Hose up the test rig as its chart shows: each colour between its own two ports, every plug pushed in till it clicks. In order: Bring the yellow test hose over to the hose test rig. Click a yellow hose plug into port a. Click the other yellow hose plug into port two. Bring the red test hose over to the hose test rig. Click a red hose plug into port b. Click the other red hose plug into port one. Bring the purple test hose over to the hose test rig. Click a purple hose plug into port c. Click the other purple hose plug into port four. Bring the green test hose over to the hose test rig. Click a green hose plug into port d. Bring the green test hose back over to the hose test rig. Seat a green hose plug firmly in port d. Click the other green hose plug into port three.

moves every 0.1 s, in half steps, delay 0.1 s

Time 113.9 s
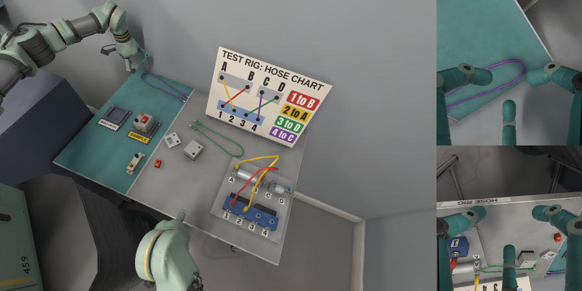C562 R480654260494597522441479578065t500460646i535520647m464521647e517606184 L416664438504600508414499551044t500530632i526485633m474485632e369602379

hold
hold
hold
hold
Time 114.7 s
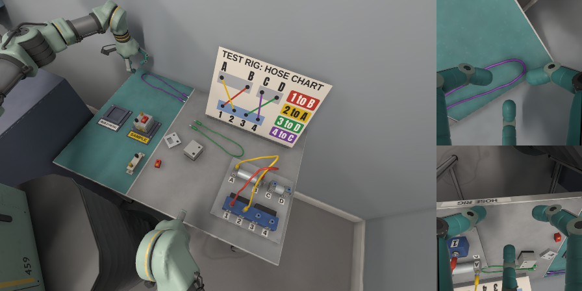C562 R480654260493597522441478577065t500460646i535520647m464521647e517606185 L417664438504600508414499551044t500530632i526485633m474485632e369602379

L496524502500496500500
L497550508500494500500t500495500i496503500m504502500
L501570513500492500500t500497500i495502500m504503500
L502580515500490500500t500497500i496502500m504503500
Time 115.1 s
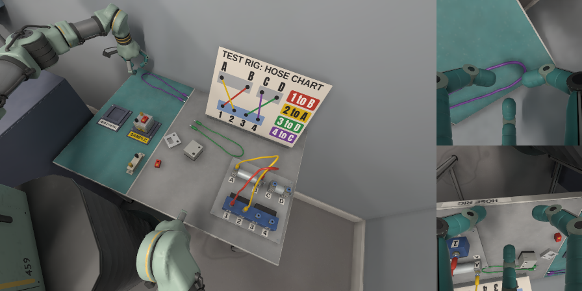C562 R480654260493597522441478578065t500460646i535520647m464521647e517606185 L417668438504600508413499550035t500524632i522487633m477487632e371604378

L505576515501492498500t500502500i499500500m500501500
L503560511t500499499i496502498m503502498
L501544506t500499500i499500500m501500500
L500524500t500499500i497502499m503501500
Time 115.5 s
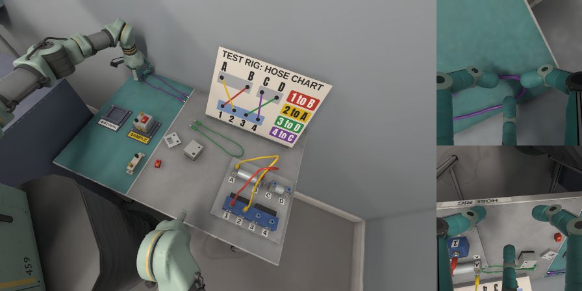C562 R481654260493597522441478578065t500460646i535520647m464521647e517606185 L418683442504600507411500545030t500524632i519489632m480489632e381611376

L498512496502500501500t500497499i496503498m505502498
Lt500499500i499501500m501500500
L499498494i502499501m499500501
hold
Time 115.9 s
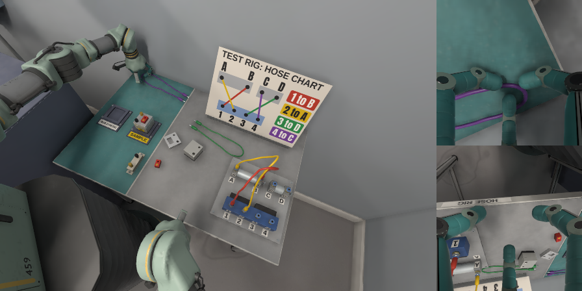C562 R480654260493597522441478577065t500460646i535520647m464521647e517606185 L418687442503600508411499545022t500521632i515491631m484490631e385613375

Lt500497501i497501501m502502501
L499496494t500495501m504502501
Li496502501m504502500
Lt500495500i496502500m505502500
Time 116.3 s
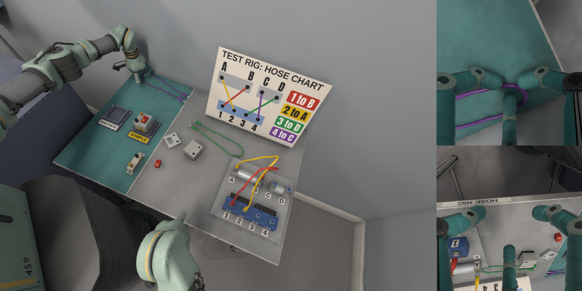C562 R480654260493597522441478577065t500460646i535520647m464521647e517606185 L418687442503600508411499545020t500519633i515491632m484491633e385613375

Lt500496499i496503500m505503499
Lt500496500i496503500m505503500
Lt500496500i496503500m504503500
Lt500496500i496502500m504502500
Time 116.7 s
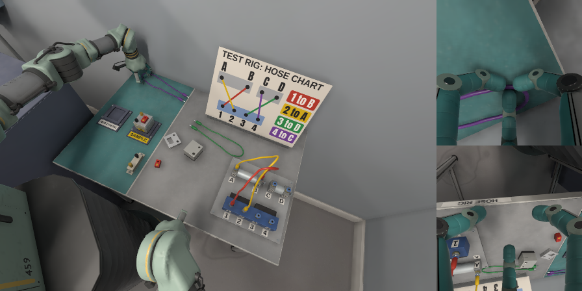C562 R480654260493597522441478578065t500460646i535520647m464521647e517606185 L418687442503600508411499545010t500513632i511494632m489494632e385613375

Lt500495500i496502500m505503500
Lt500495500i495502500
Lt500495500i495503500m503502499
L498500496t500498498i497502498m504502497
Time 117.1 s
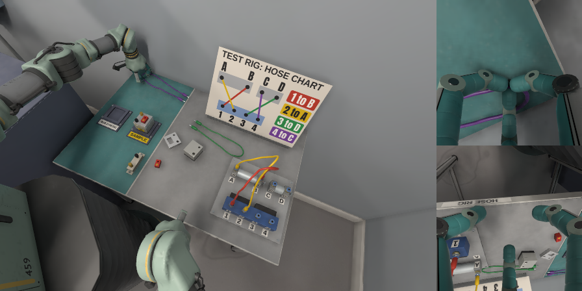C562 R480654260493597522441478577065t500460646i535520647m464521647e517606185 L418686442503600508411499545004t500510634i509495634m491495634e385613375

L498502496t500495496i494504495m507504495
Lt500493494i491506492m510506492
Lt500492495i490506493m511507492
hold
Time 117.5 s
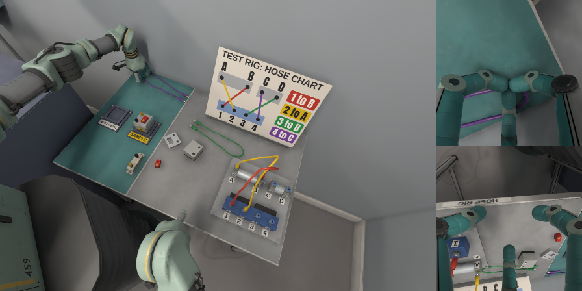C562 R480654260493597522441478577065t500460646i535520647m464521647e517606185 L418686442503600508411499545004t500509634i509495634m492495634e385613375

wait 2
L497498493
L496496495
L496492495
L497484493
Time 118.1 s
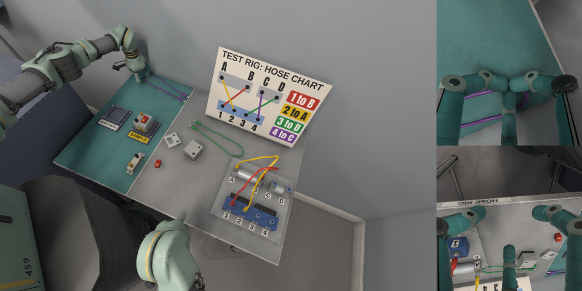C562 R480654260493597522441478577065t500460646i535520647m464521647e517606185 L418686442503600508411499545003t500509634i509495634m492495634e384612376

L496474491
L497466489
L496466488
L497470486
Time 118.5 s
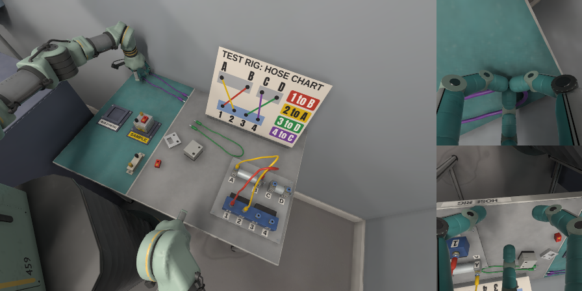C562 R480654260493597522441478577065t500460646i535520647m464521647e517606185 L417683442503600508411499545003t500509634i509495634m492495634e381611376

L497476489
hold
hold
hold
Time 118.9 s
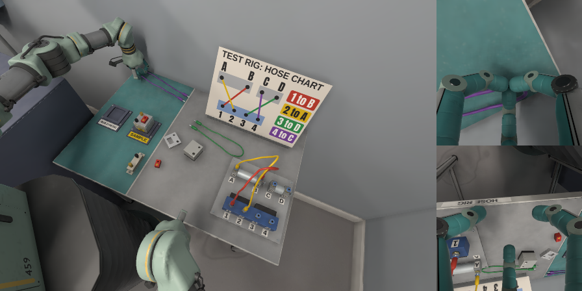C562 R480654260493597522441478577065t500460646i535520647m464521647e517606185 L417680441503600508411499545003t500509634i509495634m492495634e377609377

hold
hold
hold
hold
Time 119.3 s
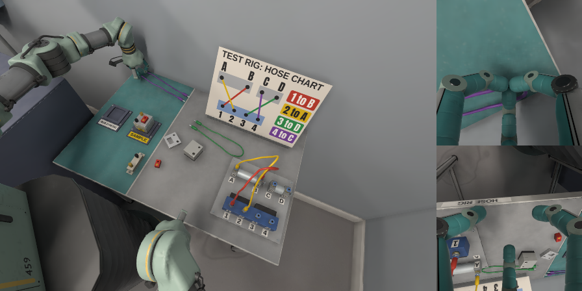C562 R480654260493597522441478578065t500460646i535520647m464521647e517606185 L417679441503600508411499545003t500509634i508495634m492495634e377609377

L500484493
L504470490501500498500
L510442488
L518418483502500497500
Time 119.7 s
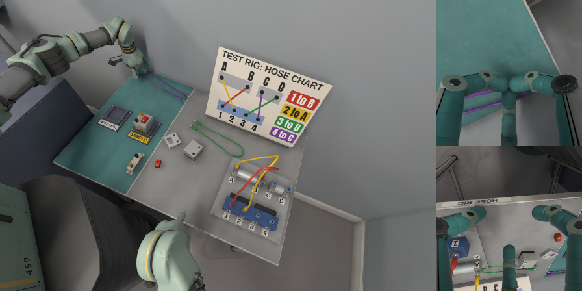C562 R480654260493597522441478577065t500460646i535520647m464521647e517606185 L417678440504600508411499545003t500509634i508495634m492495634e375608377

L524392477503500495500
L533380471503500495500
L542376470505500496500
L554380467505500496500
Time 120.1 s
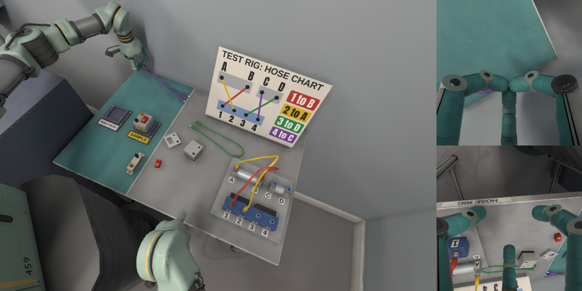C562 R480654260493597522441478577065t500460646i535520647m464521647e517606185 L422661437506599510411501545003t500509634i508495634m492495634e370601379

L567388464
L576394458502500497500
L584400453502500497500
L589408449503500495500
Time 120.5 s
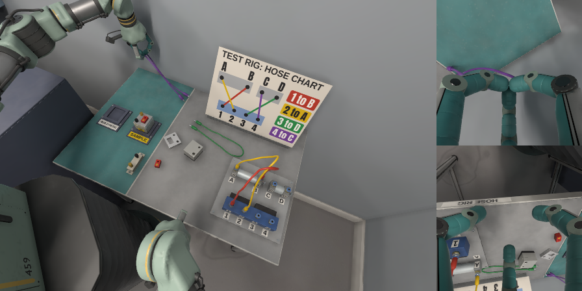C562 R480654260493597522441478578065t500460646i535520647m464521647e517606185 L433641432508599513411502545003t500509634i509495634m492495634e374592379

L593420445503500495500
L596434442503500495500
L593448443
L587458448502500497500
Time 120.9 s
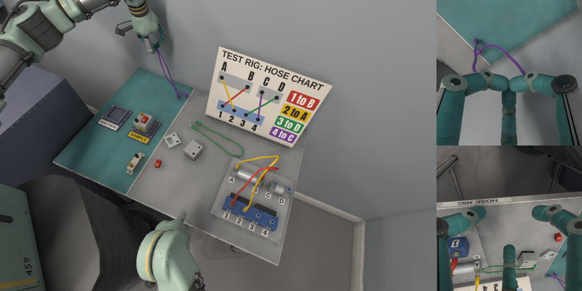C562 R480654260493597522441478578065t500460646i535520647m464521647e517606185 L450626423511598515411503545003t500509634i509496634m492495634e385585378

L565468461502500497500
L543472473
L520470484
L506464490
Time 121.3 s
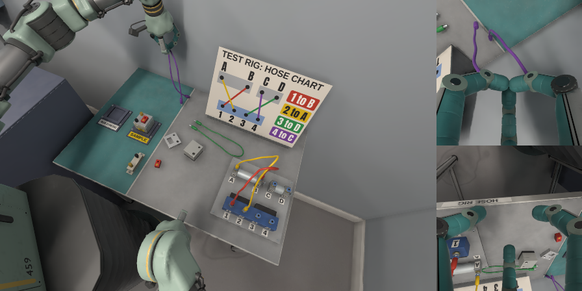C562 R481654260493597522441478577065t500460646i535520647m464521647e517606185 L463620416513598516411504545003t500509634i509496634m492495634e394582376

L499456490
L499452487
L499446478
L500442467
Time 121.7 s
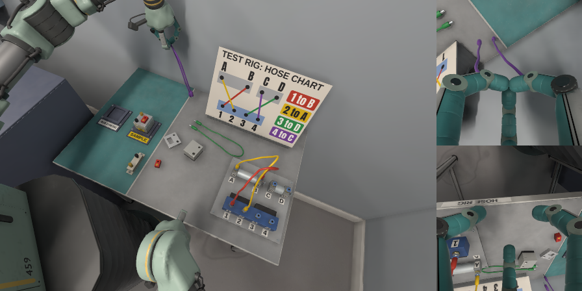C562 R480654260493597522441478577065t500460646i535520647m464521647e517606185 L464614414513598516411504545002t500509634i509496634m492495634e396578375

L501438453
L498438442e498460492
L497440430
L496442420
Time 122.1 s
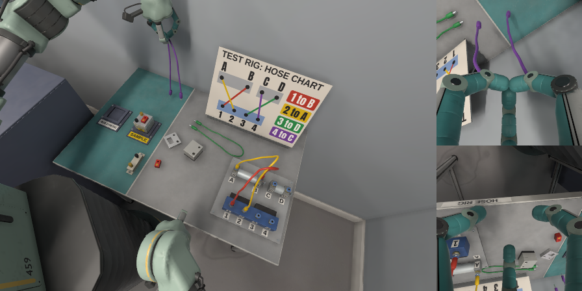C562 R480654260493597522441478578065t500460646i535520647m464521647e517606185 L464604408513598516411504545002t500509634i509496634m492495634e395571374

L496452408e493466493
L500462403e495470492
L500474403
L501482408
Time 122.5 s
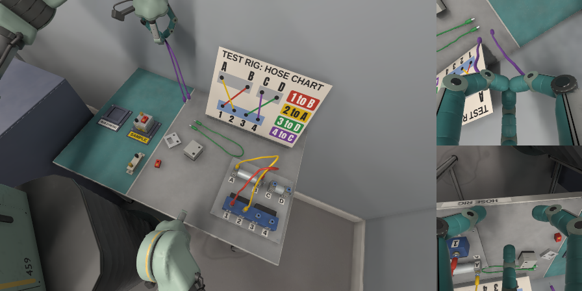C562 R480654260493597522441478577065t500460646i535520647m464521647e517606185 L464595392513598517411504545002t500509634i509496634m492495634e392565373

L499486419
L499486431
L500488443
L500492455
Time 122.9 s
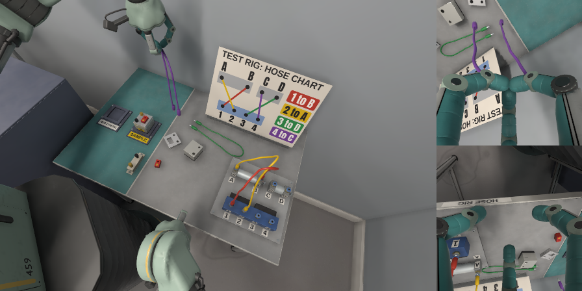C562 R481654260493597522441478577065t500460646i535520647m464521647e517606185 L465592378513598516411504545002t500509634i509497634m492495634e392563372

L501494468e508490495
L499496478e508490495
L500494488e505490496
hold
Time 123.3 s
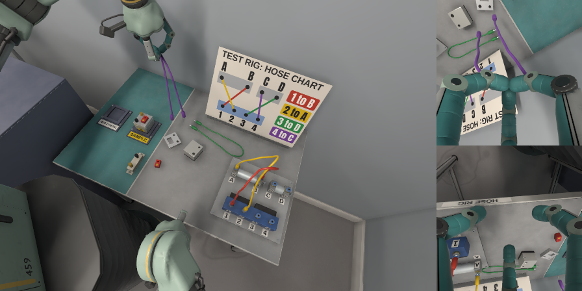C562 R481654260493597522441478577065t500460646i535520647m464521647e517606185 L465591371513598516411504545002t500509634i509497634m492495634e393561371

hold
hold
hold
hold
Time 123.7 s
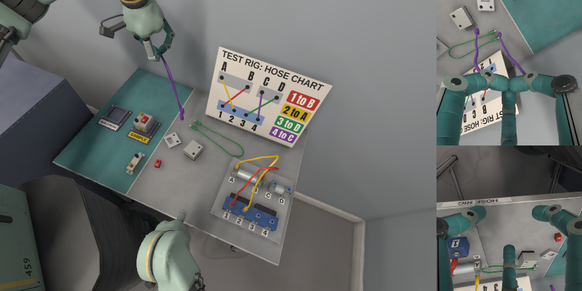C562 R480654260493597522441478577065t500460646i535520647m464521647e517606185 L465591371513598516411504545002t500509634i509497634m492495634e393561371

L497498498
L496498500
hold
hold
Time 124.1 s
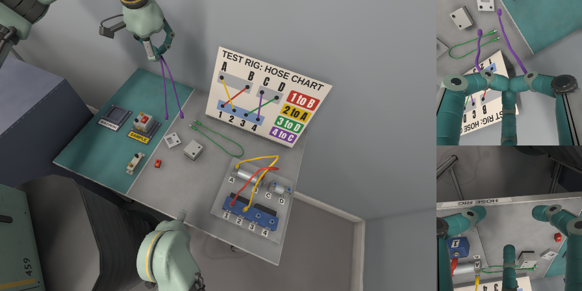C562 R480654259493597522441478577065t500460646i535520647m464521647e517606185 L465592371513598516411504545002t500509634i509497634m492495634e393561371

hold
hold
B502496503
B506488508
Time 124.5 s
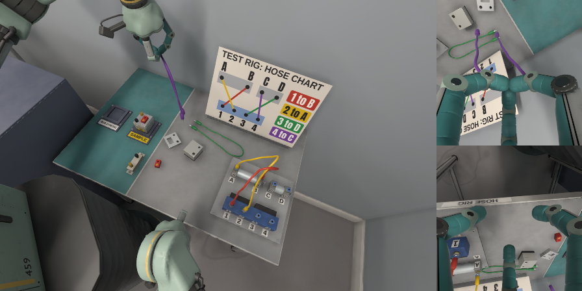C562 R480654260493597522441478577065t500460646i535520647m464521647e517606185 L465592371513598516411504545002t500509634i509497634m492495634e393561371

B512477515
B518467521
B523458527
B527450532
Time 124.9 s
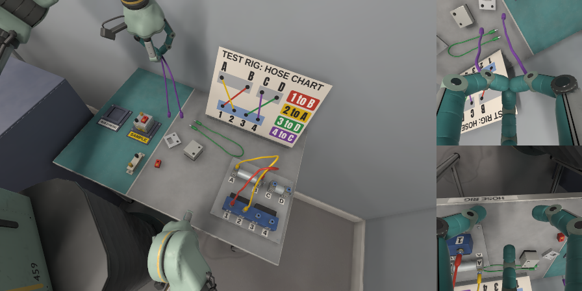C562 R487654259493597522438479575065t500460646i535520647m465521647e528606185 L467592370513598516409505542002t500509634i509497634m492495634e397561366

B530445536
B532442538
B533441539
B533442538
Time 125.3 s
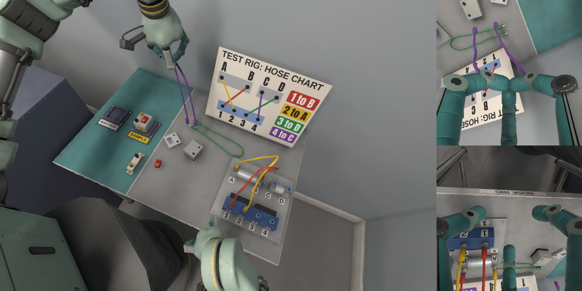C562 R508654256490597521430478568065t500460646i535520647m465521647e554606187 L477592364510598518405504532002t500509634i509497634m492495634e406561354

B531444537
B528448534
B525454530
B521462524
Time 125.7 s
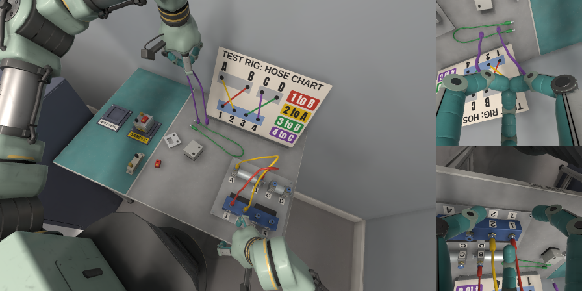C562 R529654256488597520423478560065t500460646i535520647m465521647e583606193 L487592360508598519403504522002t500509634i509497634m492495634e416561343

B515472518
B509482512
hold
hold
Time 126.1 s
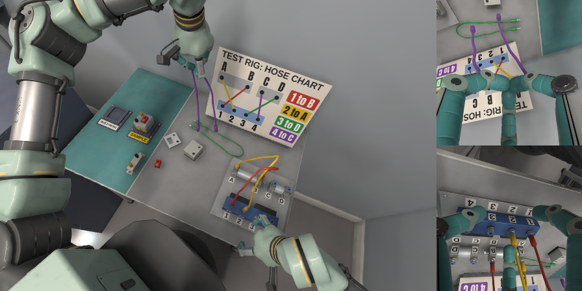C562 R541654256486597519420478556065t500460646i535520647m464521647e597606197 L492592358507598519401504516002t500509634i509497634m492495634e422561337

hold
hold
hold
hold
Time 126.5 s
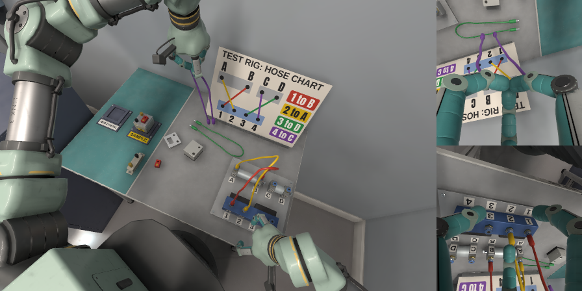C562 R539654257487597519420478556065t500460646i535520647m465521647e598606197 L490591358508598519401505516002t500509634i509497634m492495634e422561337

hold
hold
hold
hold
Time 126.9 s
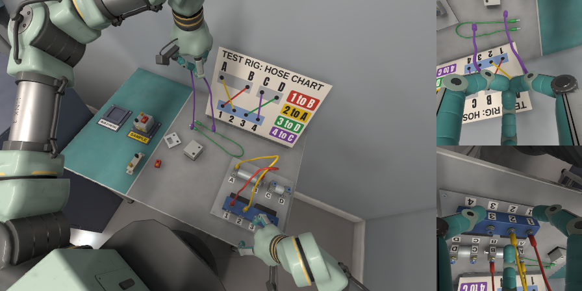C562 R540654256487597519420478556065t500460646i535520647m465521647e598606197 L492592358507598519401504516002t500509634i509497634m492495634e423561337

hold
hold
hold
hold
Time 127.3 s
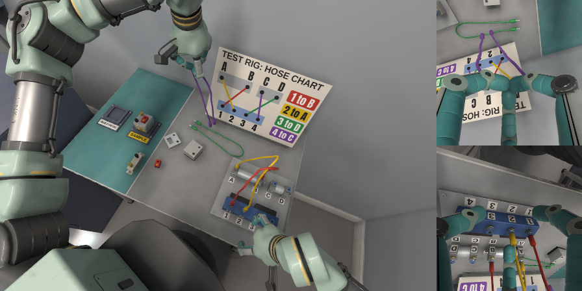C562 R540654256487597519420478556065t500460646i535520647m465521647e598606197 L491592358507598519401504516002t500509634i509497634m492495634e423561337

hold
hold
hold
hold
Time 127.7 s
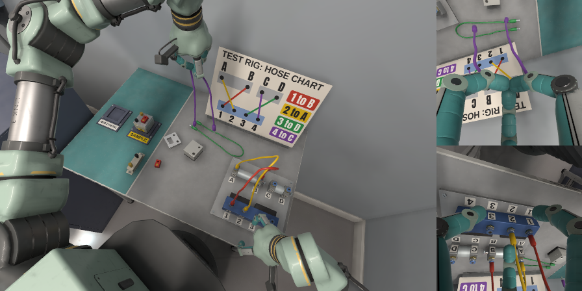C562 R540654256487597519420478556065t500460646i535520647m465521647e598606197 L491592358507598519401504516002t500509634i509497634m492495634e423561337

hold
hold
R510494504499496502500 L502496494
R525488513498490503500 L503498488500502500500
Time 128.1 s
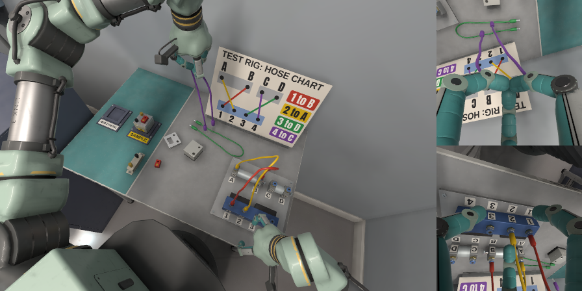C562 R540654256487597519420478556065t500460646i535520647m465521647e598606197 L491592358507598519401504516002t500509634i509497634m492495634e423561337

R547478530497480508500 L507498478500506500500
R568470545495470511500 L511498471500510500500
R592462560496460514500 L516496460499514502500
R608458568497454517500 L520496449497516501500
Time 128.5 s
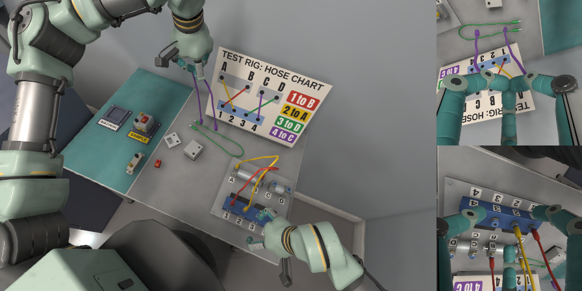C562 R547651261481597515415476547065t500460646i535520647m465521647e598603195 L492592355508598519402504519002t500509634i509497634m492495634e423561337

R613456571497452519500 L526496436497520501500
R612458570499452521500 L529498428497522501500
R601462566502456520500 L531498425497524501500
R588464560503462518500 L526500424497522501500
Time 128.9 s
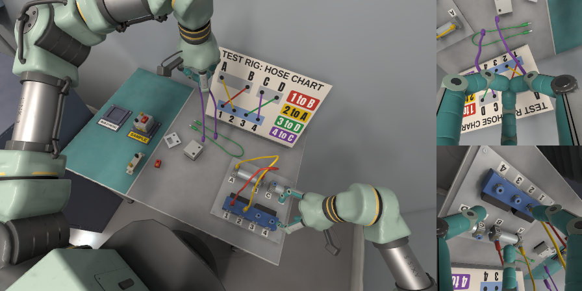C562 R566644274466594505409466523065t500460646i535520647m465521647e598595201 L497591345509598517405504531002t500509634i509497634m492495634e427560337

R576468555504466517500 L525498426498522499500
R565472548503472514500 L521498428498522499500
R556476538504476512500 L519498429498522499500
R551478532505478510500 L518500431497522501500
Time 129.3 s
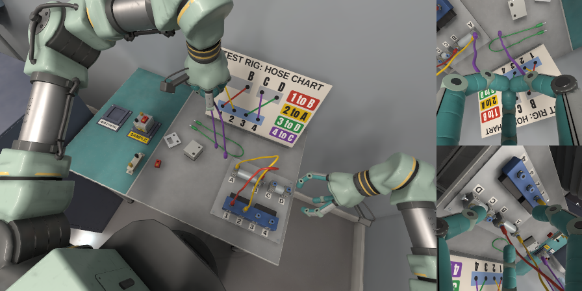C562 R581639284455589497411455502065t500460646i535520647m464521647e593588216 L502592332511598514410504543002t500509634i509497634m492495634e432560336

R545480526504482509500 L516500418497526501500
R537484521503486507500 L518498400498530499500
R520488513502490504500 L515498386498534499500
R507492504 L511500382498536499500
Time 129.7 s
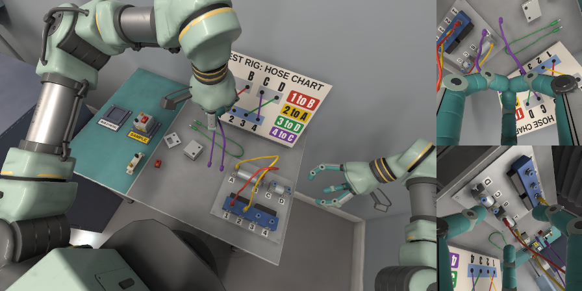C562 R590635290449586493415449491065t500460646i535520647m464521647e584584232 L506592318513598511418504557002t500509634i509497634m492495634e438560336

L509500380497536498500
L511500382497536498500
R495498492 L515498386498536496500
L522498393499536497500
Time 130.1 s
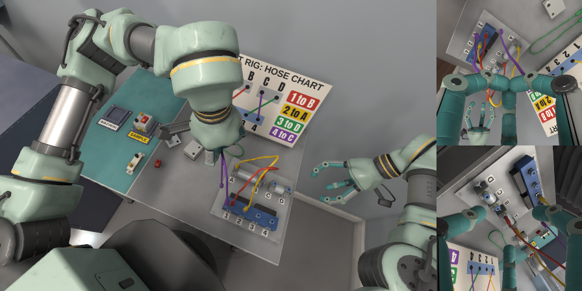C562 R591634291449586493415448489065t500460646i535520647m464521647e580584238 L508592297517598507433506574002t500509634i509497634m492495634e449561334

L531498402499536497500
L541498408499536497500
L553498415499536497500
L565498423500536496500e579504457
